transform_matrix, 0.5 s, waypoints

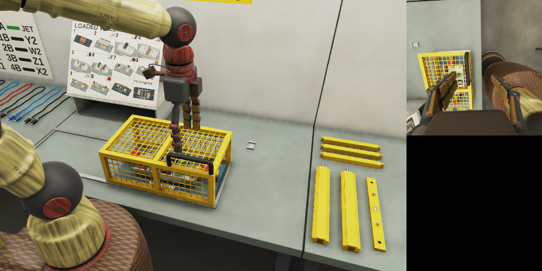R 267 -236 1109, 1 -1 -100, -100 6 -1, 90. Camera -364 -461 1603, 77 22 -60, 25 -97 -2
matrix: -0.055 -0.998 0.005 0.267 -0.998 0.055 -0.007 -0.236 0.006 -0.006 -1.000 1.109; gripper: 0.090

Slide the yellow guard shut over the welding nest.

done
